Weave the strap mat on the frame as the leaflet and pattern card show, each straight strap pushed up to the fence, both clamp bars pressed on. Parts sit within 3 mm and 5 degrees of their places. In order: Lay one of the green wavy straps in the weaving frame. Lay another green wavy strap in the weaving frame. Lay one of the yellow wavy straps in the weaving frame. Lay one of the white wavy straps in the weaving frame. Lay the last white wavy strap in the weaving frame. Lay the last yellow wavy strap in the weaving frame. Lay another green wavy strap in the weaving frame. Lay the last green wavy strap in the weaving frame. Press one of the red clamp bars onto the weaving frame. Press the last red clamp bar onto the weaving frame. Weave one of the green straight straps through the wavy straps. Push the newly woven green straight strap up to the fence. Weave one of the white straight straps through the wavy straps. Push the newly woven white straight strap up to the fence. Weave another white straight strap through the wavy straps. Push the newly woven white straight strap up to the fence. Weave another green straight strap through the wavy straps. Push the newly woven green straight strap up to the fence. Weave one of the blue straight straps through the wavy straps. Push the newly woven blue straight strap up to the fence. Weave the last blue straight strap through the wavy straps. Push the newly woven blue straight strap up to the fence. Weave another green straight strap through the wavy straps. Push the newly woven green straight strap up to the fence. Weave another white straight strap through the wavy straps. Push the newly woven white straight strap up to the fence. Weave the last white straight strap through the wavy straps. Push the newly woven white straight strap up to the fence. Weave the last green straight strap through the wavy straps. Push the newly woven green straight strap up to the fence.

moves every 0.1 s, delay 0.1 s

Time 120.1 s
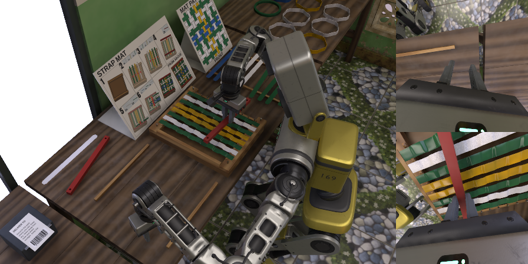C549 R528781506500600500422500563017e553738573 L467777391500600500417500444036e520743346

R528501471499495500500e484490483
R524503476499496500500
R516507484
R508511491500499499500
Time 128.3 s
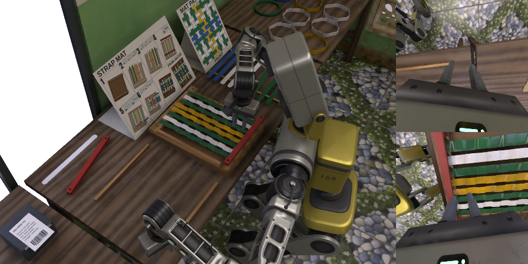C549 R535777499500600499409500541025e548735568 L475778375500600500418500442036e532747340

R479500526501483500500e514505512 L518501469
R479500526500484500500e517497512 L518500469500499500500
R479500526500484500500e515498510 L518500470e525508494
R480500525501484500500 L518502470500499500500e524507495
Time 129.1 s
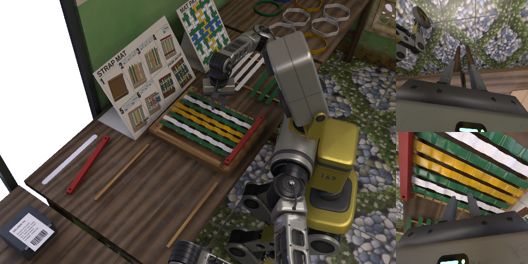C549 R518777520500600500400500497025e559739577 L491779350500600501420500440036e556750334

R477501526500484500500e505495502 L525499473e535485502
R477501526500484501500e502497501 L525499473499499500500e533483504
R480502524501485501500 L522499477e528483505
R484503522501488500500 L519501482500499500500e524486505
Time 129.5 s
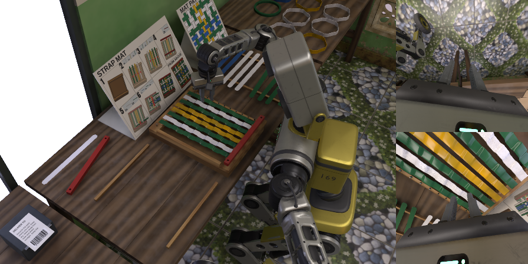C549 R508778532500600499404500472025e561739578 L502778339500600500421500439036e571744335

R487501517500490500500 L515501487e518486505
R490499512500493501500 L511500491e514485505
R495501506500496500500 L507500495e507491504
L502500498
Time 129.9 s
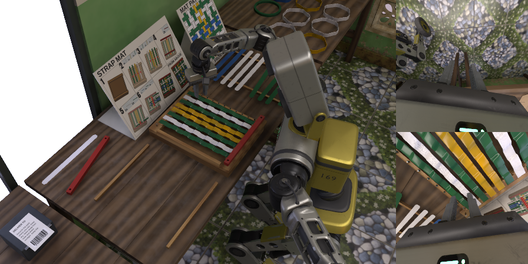C549 R502779540500600499409500458025e561740578 L509779332499600500422500438036e579737337

hold
hold
hold
hold
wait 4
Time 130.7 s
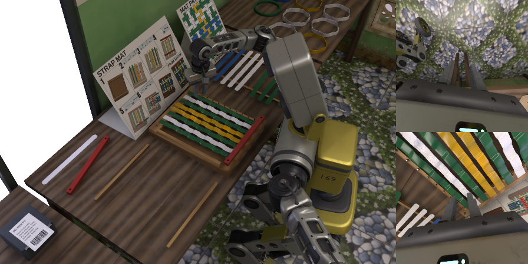C549 R501779540501600500410500457025e561740578 L509779332500600500421500438036e580737337

B507500500
B517500500
B522500500
B516500500
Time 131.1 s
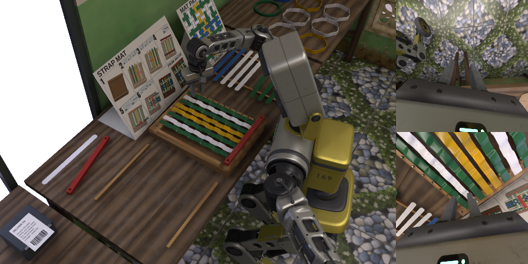C549 R497779541501600500410500457025e558740579 L505779334499600500421500438036e577737338

B505500495
B499500484
B498500468
R500500501 L499500501 B499500454
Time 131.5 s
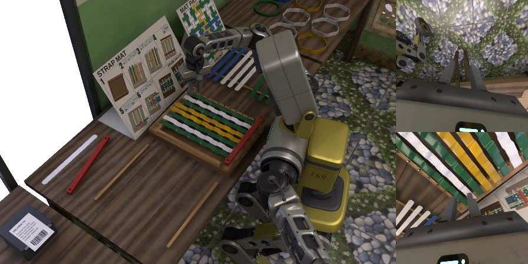C549 R498778545501600500408500460025e556740581 L499779337499600500420500441036e571737340

B500500442
L499500501 B500500434
R500500501 B500500430
B500500430
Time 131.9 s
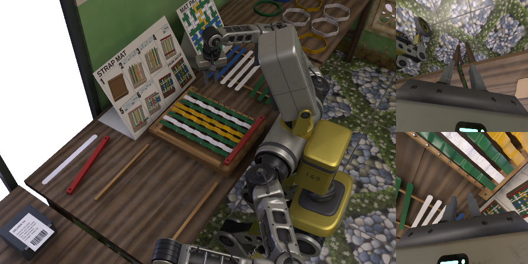C549 R515778559501600499403500477025e577740583 L478779355500600500410500456036e551737344

B501500434
B501500441
B500500452
R500500499 B499500466
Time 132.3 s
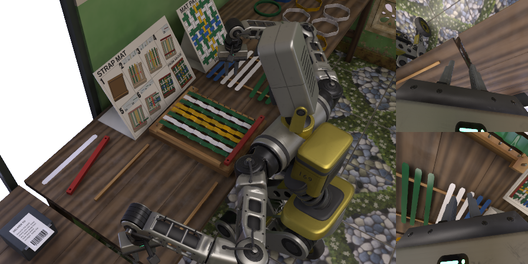C549 R535778571500600499400500496025e602740583 L459779377500600500403500474036e529737353

L501500499 B500500482
R499500499
L500500499 B500500500
R499500500 B500500498
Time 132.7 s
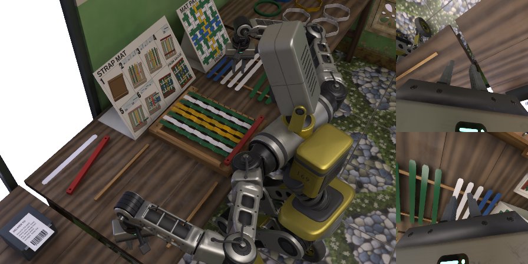C549 R540779573500600499400500501025e610740581 L456779383500600500402500479036e522737357

B500500495
L500500500 B500500494
B500500493
B500500491
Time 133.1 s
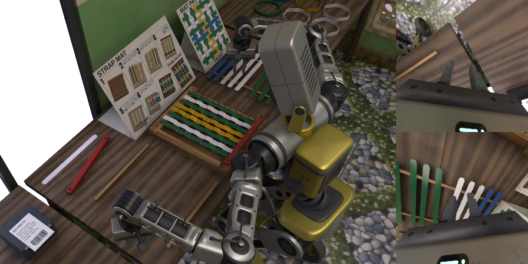C549 R542779574500600499400500502025e611740581 L455779385500600500402500480036e521737357

B500500489
B500500488
B500500488
B500500487
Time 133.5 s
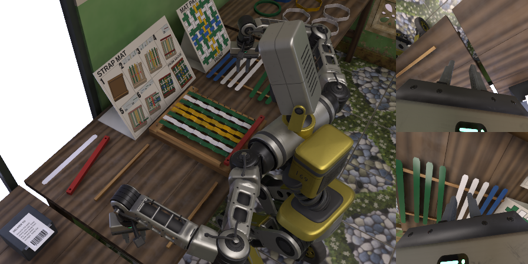C549 R545778575500600499400500505025e615740580 L453779389500600501401500483036e518737359

B500500486
B500500484
B500500484
B500500483
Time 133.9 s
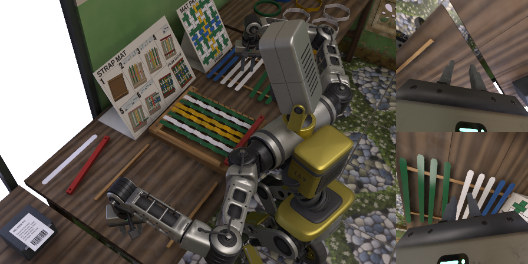C549 R551778577500600499400500510025e620740578 L450779395500600500401500488036e514737362

B500500483
B500500483
B500500483
B500500482
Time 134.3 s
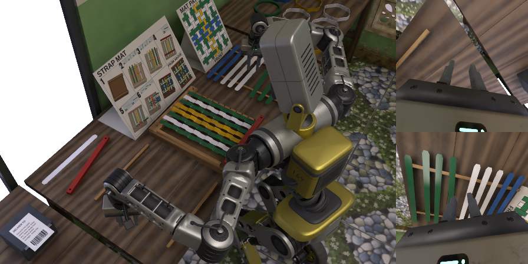C549 R557778578500600499401500515025e626740576 L447779402500600500400500493036e509737366

B500500482
B500500483
B500500483
B500500483
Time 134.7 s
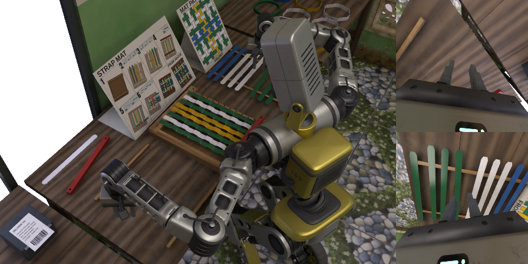C549 R562778579500600499402500520025e632740574 L444779408500600500400500498036e504737370

B500500484
B500500485
B500500486
B500500487
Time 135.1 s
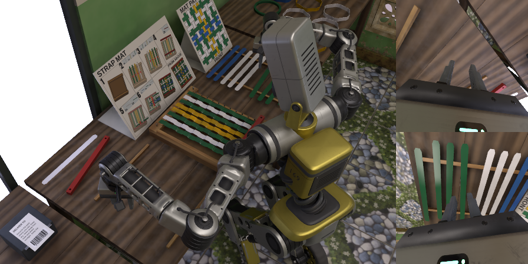C549 R569778580500600499403500525025e638740571 L441779416500600500400500503036e500737374

B500500488
B500500489
B500500490
B500500491
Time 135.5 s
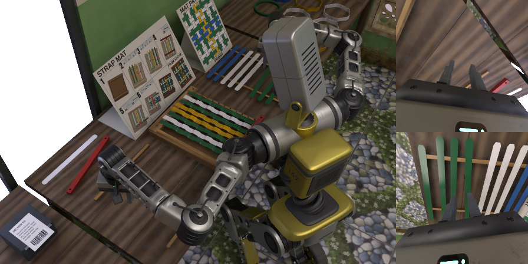C549 R573778581500600499404500528025e642740569 L440779421500600500400500507036e496737377

B500500493
B500500494
B500500496
B500500497
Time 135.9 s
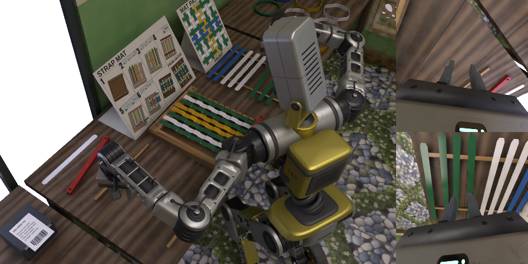C549 R576778581500600499405500530025e645740568 L439779424500600501400500509036e495737379

hold
hold
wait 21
L495500506500501500500
L490500513500502500500
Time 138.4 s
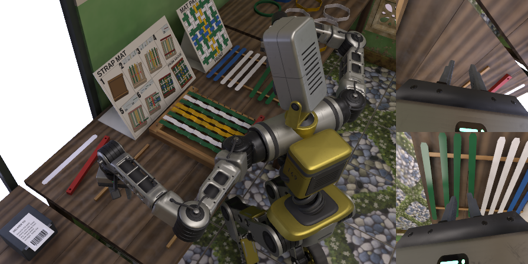C549 R576778581500600499405500531025e645740568 L439779425500600501400500509036e494737380

L485501520500503500500
L481502524500504500495
L477503529500505500500
L474502533500506500500
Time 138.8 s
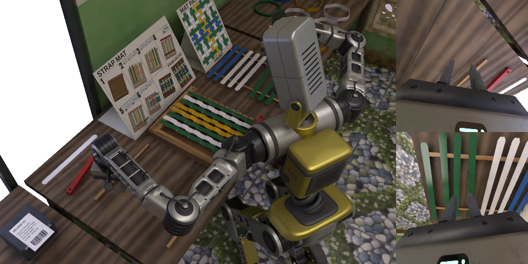C549 R576778581500600499405500531025e645740568 L433779433500600501401500513032e486737385

L473501535500506500500
L473501536500506501500
L474501534500506501500
L474502533500505501500
